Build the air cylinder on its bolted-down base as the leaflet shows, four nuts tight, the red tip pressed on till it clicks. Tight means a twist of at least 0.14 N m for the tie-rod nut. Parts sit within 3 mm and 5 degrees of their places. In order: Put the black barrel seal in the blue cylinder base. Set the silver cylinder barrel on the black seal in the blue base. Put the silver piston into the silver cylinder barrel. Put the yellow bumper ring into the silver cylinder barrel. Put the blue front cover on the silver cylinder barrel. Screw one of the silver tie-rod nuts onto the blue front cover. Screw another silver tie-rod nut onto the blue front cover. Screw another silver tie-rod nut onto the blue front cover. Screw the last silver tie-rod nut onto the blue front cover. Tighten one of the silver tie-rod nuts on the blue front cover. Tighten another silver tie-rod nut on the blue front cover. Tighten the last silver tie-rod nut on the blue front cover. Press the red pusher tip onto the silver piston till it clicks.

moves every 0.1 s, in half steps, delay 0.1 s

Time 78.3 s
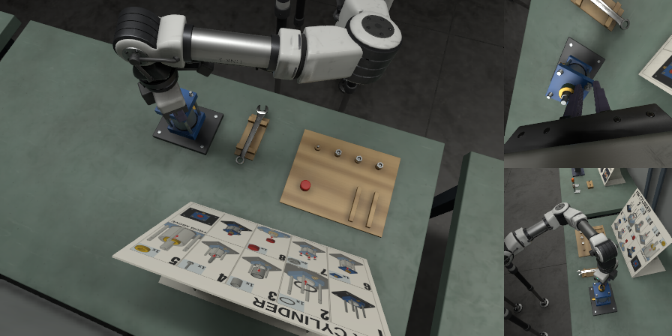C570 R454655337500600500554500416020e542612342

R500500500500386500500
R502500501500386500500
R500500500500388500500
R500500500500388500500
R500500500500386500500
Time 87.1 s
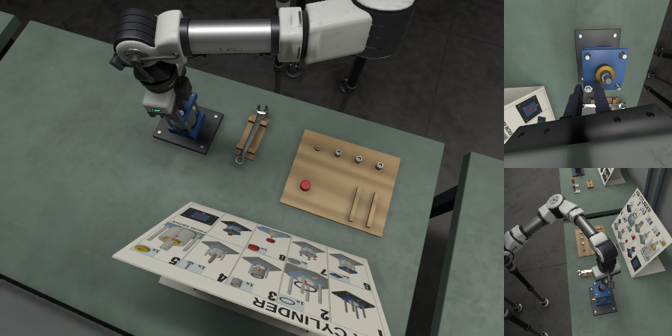C570 R454655337500600500496500600020e544599345

R500500500500386500500e502498501
R500500500500388500500e501510496
R500502500500388500500
R500500500498388499500e499496502
R500498500498386499500e501504498
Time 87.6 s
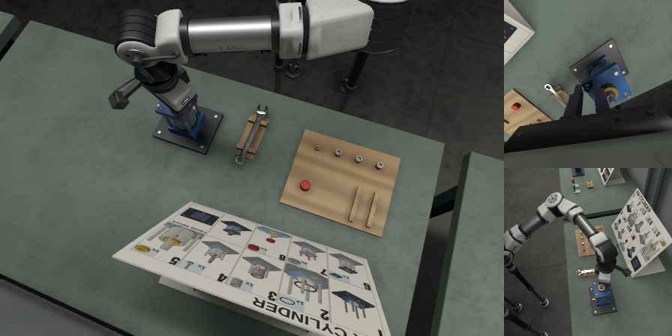C570 R454655337500600500413500549020e544598346

R500500500500386500500
R500500500500388500500e500498500
R500500500500388500500e498504499
R500500500500388500500
R500500500500394500500e499494502
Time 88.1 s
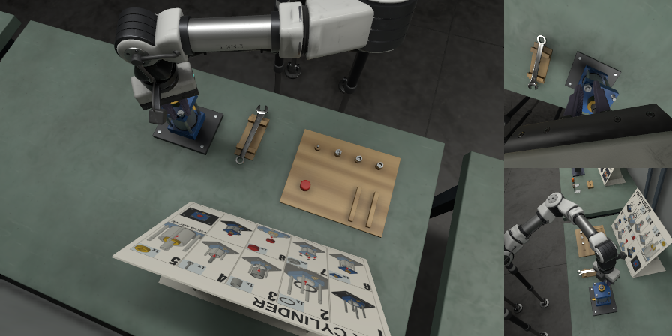C570 R454655337500600500408500462020e544599346

R500500500500432500500
R500500500500472500480
hold
hold
hold
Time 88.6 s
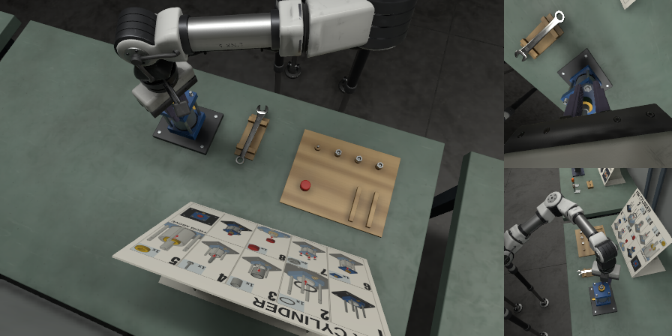C570 R454655337500600500430500428020e544597346

hold
hold
R500502500500508500500
R500502500500546500500
R500502500500586500500
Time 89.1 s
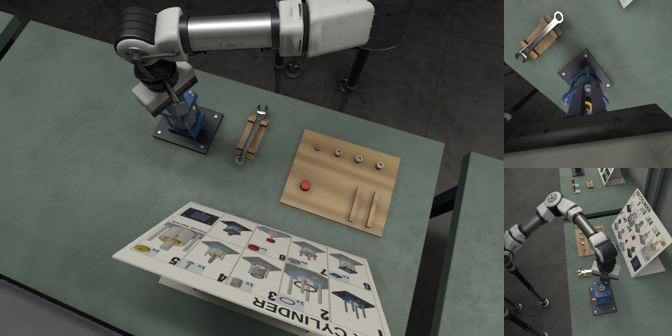C570 R454655337500600500422500438012e544598346

R500502500500608500500
R498502499500612500500
R498502499500612500500e496532491
R498502499500614500500
R498502499500614500500
